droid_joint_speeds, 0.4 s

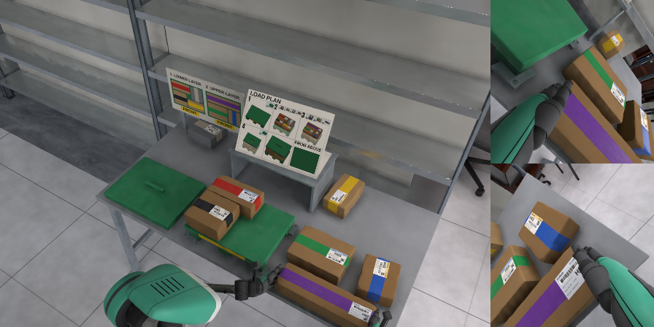R joints 71 57 -35 72 98 -67 65, 694 -325 98, 12 92 -36, 70 -34 -63, 29, tips 56 104 74, 27 143 97, 5 153 103, -17 144 98, -40 123 86. L joints 58 15 -53 113 -1 -80 151, 618 -70 88, 60 -74 -30, -57 -66 49, 30, tips 56 -104 74, 27 -143 97, 5 -153 102, -17 -144 98, -39 -122 86. Torso joints 79. Base. Camera -109 -639 1643, 48 53 -70, 72 -69 -3

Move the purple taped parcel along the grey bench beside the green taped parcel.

[0.05, 0.01, 0.02, -0.13, -0.04, -0.04, -0.11, 0.79, 0.000, 0.000, 0.000, -0.001, -0.001, 0.003, -0.002, 0.002, -0.002, -0.002, -0.001, -0.002, 0.001, 0.002, -0.004, -0.05, 0.14, 0.05, 0.14, 0.04, -0.05, -0.03, 0.78, 0.000, 0.000, 0.000, 0.000, 0.000, 0.000, 0.000, 0.002, 0.002, -0.001, 0.000, -0.001, -0.001, -0.005, -0.005, 0.001, 0.000, 0.000, 0.000]
